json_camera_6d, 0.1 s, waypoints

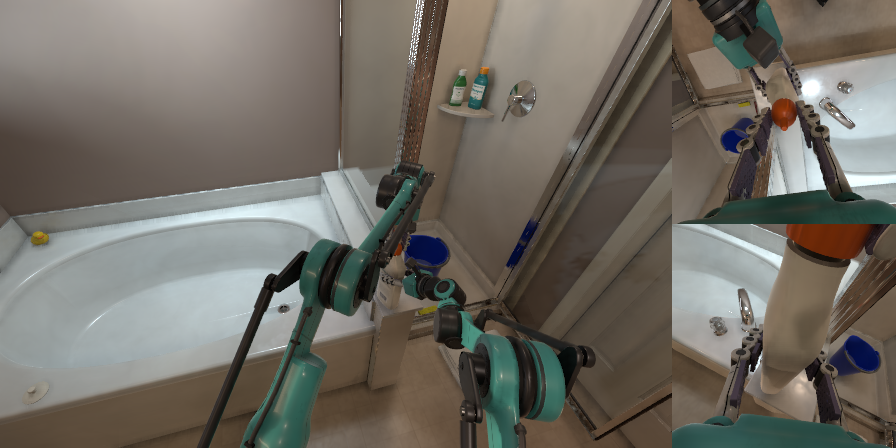R 187 168 1046, -46 -8 88, 85 -34 41, 48. L 190 69 958, 0 77 64, -95 20 -23, 37. Camera 1598, 0 -77 -64
{"right": {"position": [0.187, 0.168, 1.046], "rotation": [-0.268, -0.937, -0.223, 0.847, -0.340, 0.409], "gripper": 0.048}, "left": {"position": [0.190, 0.069, 0.958], "rotation": [0.305, 0.610, -0.731, -0.952, 0.195, -0.234], "gripper": 0.037}}

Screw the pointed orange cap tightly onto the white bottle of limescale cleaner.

{"right": {"position": [0.187, 0.168, 1.045], "rotation": [-0.270, -0.935, -0.229, 0.847, -0.344, 0.405], "gripper": 0.038}, "left": {"position": [0.189, 0.071, 0.959], "rotation": [-0.378, 0.594, -0.710, -0.926, -0.235, 0.296], "gripper": 0.027}}
